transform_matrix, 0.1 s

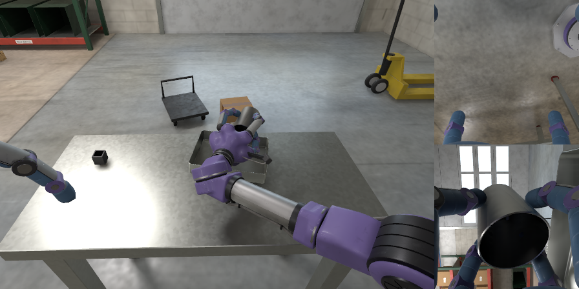R 683 -660 114, 15 -99 -4, 69 13 -71, 64, tips 0 -47 178, 45 0 178, 0 36 178, -38 0 178. L 736 -22 330, 0 0 -100, -46 -89 0, 195, tips 0 110 179, 110 0 179, 0 -110 179, -110 0 179. Camera 412 -44 576, 40 -66 -64, -85 -52 0
right matrix: -0.706 0.692 0.150 0.683 -0.079 0.134 -0.988 -0.660 -0.704 -0.709 -0.040 0.114; gripper: 0.064; thumb: 0.000 -0.047 0.178; index: 0.045 0.000 0.178; middle: 0.000 0.036 0.178; ring: -0.038 0.000 0.178
left matrix: 0.886 -0.463 0.001 0.736 -0.463 -0.886 0.001 -0.022 0.001 -0.001 -1.000 0.330; gripper: 0.195; thumb: 0.000 0.110 0.179; index: 0.110 0.000 0.179; middle: 0.000 -0.110 0.179; ring: -0.110 0.000 0.179

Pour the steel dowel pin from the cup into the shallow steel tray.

right matrix: -0.697 0.701 0.150 0.682 -0.136 0.076 -0.988 -0.657 -0.704 -0.709 0.042 0.124; gripper: 0.049; thumb: 0.000 -0.037 0.175; index: 0.031 0.000 0.174; middle: 0.001 0.025 0.174; ring: -0.023 -0.003 0.172
left matrix: 0.886 -0.463 0.001 0.736 -0.463 -0.886 0.000 -0.021 0.001 -0.001 -1.000 0.330
